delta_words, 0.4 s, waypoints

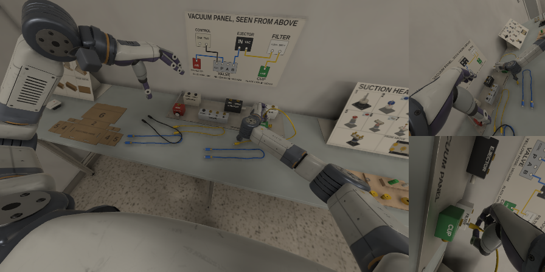R 326 517 544, 90 32 28, -27 -8 96, 1, tips 18 35 106, 19 56 108, 6 45 62, -10 44 56, -22 42 51. L -115 231 375, 28 94 20, -76 34 -55, 96, tips 15 12 123, 21 -106 124, 4 -106 125, -13 -107 122, -28 -104 102. Base. Head 14 52. Camera 607, 0 79 61, 100 0 0

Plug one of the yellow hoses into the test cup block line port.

R right 2 down 3 close 1t501511494i501489493m500500500r500500500l500500500 L near 1
